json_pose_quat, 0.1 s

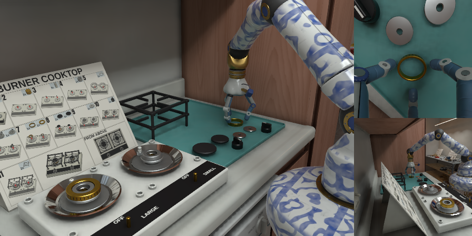R 534 -283 36, 0 0 -100, 86 50 0, 67, tips 0 -42 147, 36 21 146, -36 21 146. Base. Camera -45 715 472, 61 -71 -36, -76 -65 -2
{"arm": {"position": [0.534, -0.283, 0.036], "rotation": [0.002, 0.498, 0.867, -0.001], "gripper": 0.067, "thumb": [0.000, -0.042, 0.147], "index": [0.036, 0.021, 0.146], "middle": [-0.036, 0.021, 0.146]}, "base": [0.000, 0.000, 0.000]}

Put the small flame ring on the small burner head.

{"arm": {"position": [0.532, -0.283, 0.031], "rotation": [0.003, 0.499, 0.867, -0.001], "thumb": [0.000, -0.042, 0.146]}}
